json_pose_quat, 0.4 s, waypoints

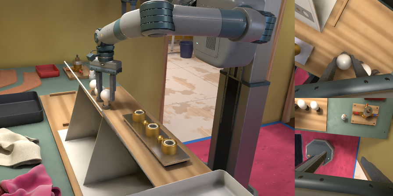R 335 -458 302, 0 0 -100, 0 -100 0, 128. L 576 -45 66, 0 0 -100, 66 -75 0, 50. Base. Camera 894 1105 567, -37 -84 -39, -92 39 4
{"right": {"position": [0.335, -0.458, 0.302], "rotation": [0.001, -1.000, 0.000, 0.001], "gripper": 0.128}, "left": {"position": [0.576, -0.045, 0.066], "rotation": [0.001, -0.936, -0.353, 0.002], "gripper": 0.050}, "base": [0.000, 0.000, 0.000]}

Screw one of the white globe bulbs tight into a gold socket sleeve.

{"right": {"rotation": [0.000, -1.000, 0.000, 0.001]}, "left": {"position": [0.576, -0.047, 0.113], "gripper": 0.048}}
